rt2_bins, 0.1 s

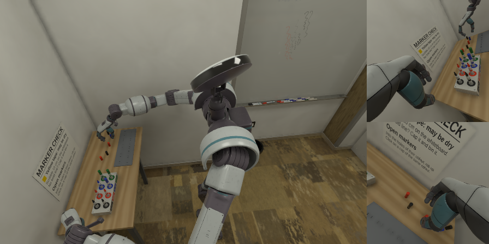R 772 -366 942, 0 0 -100, 98 18 1, 45, tips 22 25 153, 34 90 155, 9 90 155. L 742 295 1048, 24 -18 -95, -69 66 -30, 40, tips 21 -28 153, 34 -88 154, 9 -88 154. Base. Camera 189 689 2056, -1 -72 -69, -100 6 -5

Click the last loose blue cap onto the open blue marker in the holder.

0 131 111 124 128 128 127 159 128 128 128 128 128 128 128 128 128 128 128 128 128 128 128 169 128 128 128 128 128 128 128 128 128 128 128 128
